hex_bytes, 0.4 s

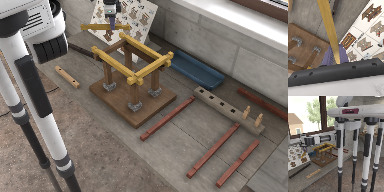R -150 718 1160, 0 100 0, 2 0 100, 17. Base. Camera 925, -1 72 70, 100 1 0

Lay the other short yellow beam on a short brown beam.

7906446648067FE48CFF8800800800
